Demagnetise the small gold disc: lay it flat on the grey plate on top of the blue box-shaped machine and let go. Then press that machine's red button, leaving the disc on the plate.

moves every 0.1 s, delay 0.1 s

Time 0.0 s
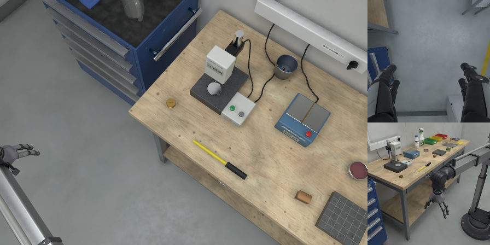C569 R350781316500600500439500421126t518426647i518574647m482574647r482426647e366719297

hold
R505500503500502500500t500506500i500494500m500494500r500506500
R513500507500505500500t500512500i500489500m500489500r500511500
R526500513500510500500i500489500m500489500r500511500
R538500518500514500500t500509499i500490499m500490499r500510499
R546500522500517500500t500506500i500496500m500496500r500504500
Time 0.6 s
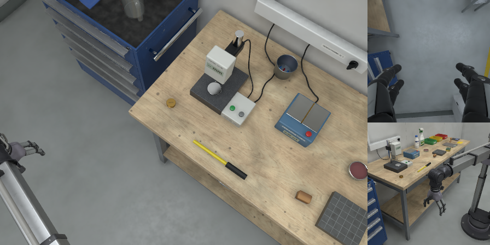C569 R360781321500600500429500430107t518439647i518561647m482561647r482439647e375719301

R548500523500518500500t500504500i500496500m500496500r500504500
R550500525500519500500t500502501i500488501m500488501r500512501
R550500525500519500500t500497500i500498500m500498500r500502500
R549500524500519500500t500499500i500498500m500498500r500502500
R549500524500519499500t500501499i500505499m500505499r500495499
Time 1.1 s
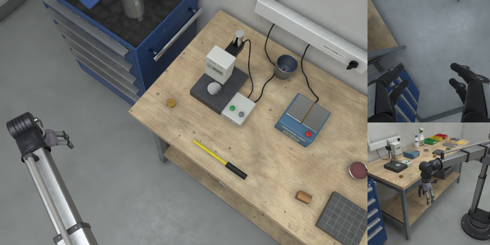C569 R386781334499600500409499458098t518440647i518554647m482554647r482446647e399719312

R550500524500519499500
R548500524500518500500t500501500
R550500525500519500500
R550500525500519500500
R549500524500519499500
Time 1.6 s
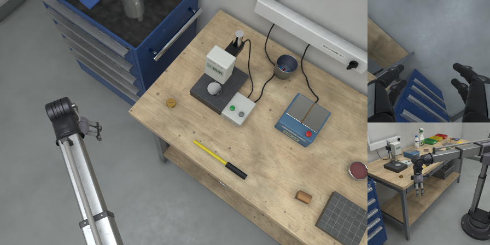C569 R412781347499600499400499492099t518442647i518557646m482557646r482443646e422719324

R548500524501519499500
R550500525501519499500
R550500524500519500500
R550500524500519500500
R550500524500519500500
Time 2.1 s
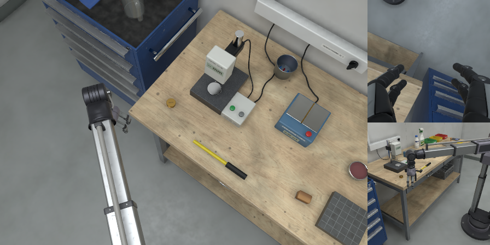C569 R438781360500600500404500526099t518442647i518557646m482557646r482443646e445719336

R549500524500519500500
R549500524500519500500
R549500525500519499500
R548500524500518499500
R543500521500516500500
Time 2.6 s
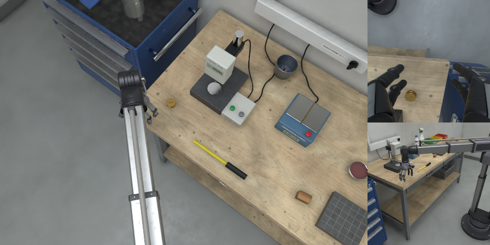C569 R464781373500600500418500557099t518442647i518557646m482557646r482443646e468719348

R535500517500513500500
R522500511501508499500
R511500505501504499500
R505500502500502500500
hold
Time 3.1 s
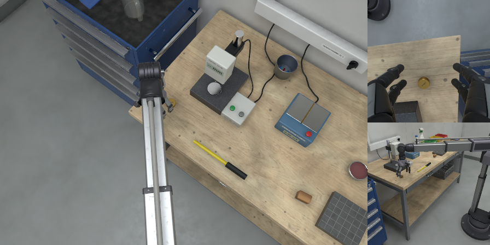C569 R475781378500600500427500569099t518442647i518557646m482557646r482443646e478719353

hold
hold
Rt500502500i500499500m500499500r500501500
R505500503t500507500i500493500m500493500r500507500
R514500509t500513500i500488500m500488500r500512500
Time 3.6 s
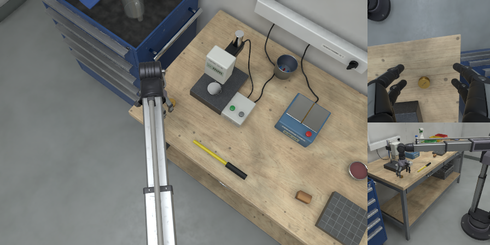C569 R476781379500600500427500569095t518444647i518556646m482556646r482444646e478719354

R524500515i500487500m500487500r500513500
R531500519i500487500m500487500r500513500
R526500516t500503500i500489500m500489500r500511500
R517500510t500503500i500495500m500495500r500505500
R508500504t500505500i500495500m500495500r500505500
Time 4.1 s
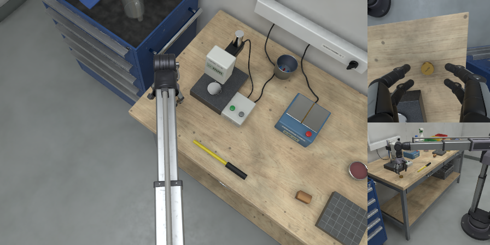C569 R488781386500600500427500569067t518456647i518539646m482539646r482461646e489719361

Rt500508500
Rt500503499i500491499m500491499r500509499
Rt500511498i500480496m500480496r500520496
R500500500t500502500i500501500m500501500r500499500
R500503500i500506501m500506501r500494501
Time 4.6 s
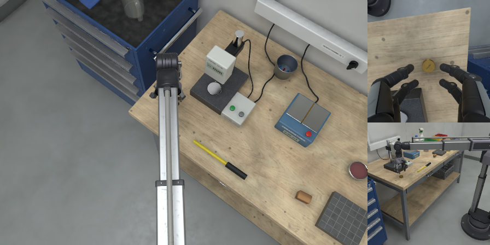C569 R489781387500600500427500569042t518467646i518525644m482525644r482475644e490719362

R500510500e500510500
R500519500e500518500
R500525501e500523500
R500526501e500523500
R500524500e500522500
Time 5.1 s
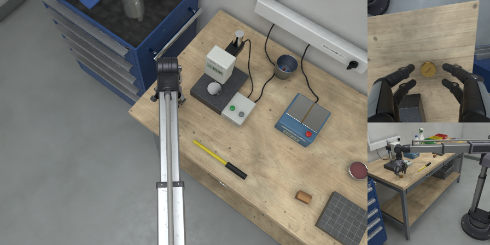C569 R489790387500600500427500569055t518464647i518536646m482536646r482464646e490728362

R500519499e500519499
R500509500
hold
hold
hold
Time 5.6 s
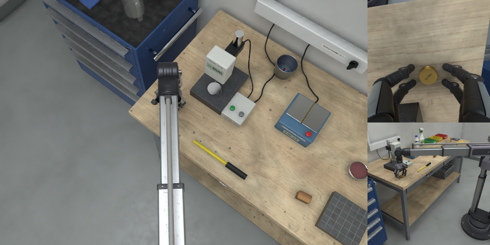C569 R489795387500600500427500569055t518464647i518536646m482536646r482464646e490733362

hold
Rt500506500i500495500m500495500r500505500
Rt500511500i500489500m500489500r500511500
Rt500512500i500488500m500488500r500512500
Rt500512500i500488500m500488500r500512500
Rt500505500i500492500m500492500r500508500
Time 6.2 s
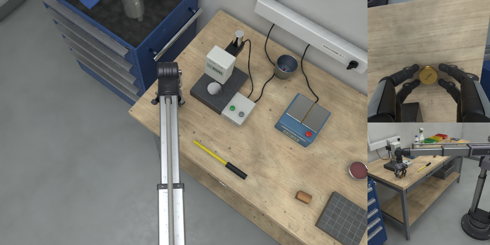C569 R489795387500600500427500569032t518477647i518525646m482525646r482475646e490733362

Rt500504499i500494499m500494499r500506499
Rt500508497i500489496m500489496r500511496
Rt500512496i500485494m500484494r500516494
Rt500509497i500489496m500488496r500512496
Rt500504498i500494498m500491497r500509497
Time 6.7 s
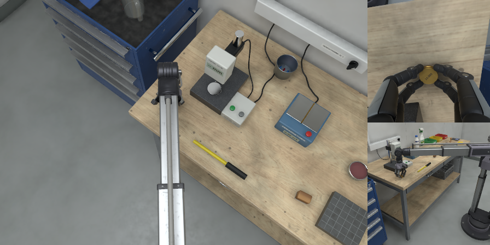C569 R489795387500600500427500569017t519484645i518516645m482519645r482481645e490733362

Rt500503499
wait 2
R500498500
R500492500e499492499
R500484500e499484499
R500476499e500479499
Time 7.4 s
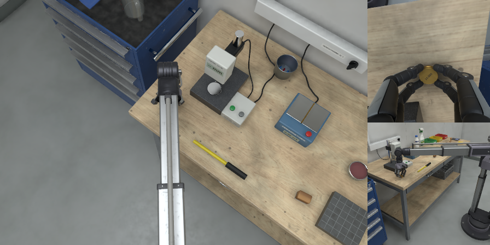C569 R489793387500600500427500569017t519483645i518516645m482519645r482481645e490730362

R500471499t499505498m500490497r500510497e500477499
R500470500t499506498i500492498m500489496r500512496e500477500
R500470500t499507497i500491497m500487495r500514495e500477500
R500471500t500508497i500490497m500486495e500478500
R500471500e500478500
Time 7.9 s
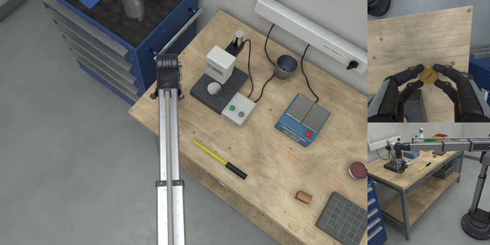C569 R489780387500600500427500569017t519484645i518516645m482519645r482481645e490718362

R500473500e500477500
R500479500r500514495e500480500
R500488500
hold
hold
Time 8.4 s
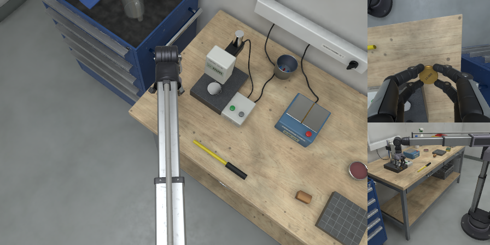C569 R489771387500600500427500569016t519484645i518516645m482518645r482481645e490709362

hold
hold
R501500499
R505500494
R511500486500499500500
R521499476500498500500
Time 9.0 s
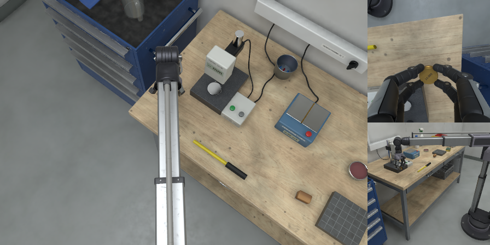C569 R490771385500600500427500568016t519484645i518516645m482518645r482481645e492710359

R530500468500498500500
R537500465500498500500
R542500465500498500500
R543499469500497500500
R546499472500497500500
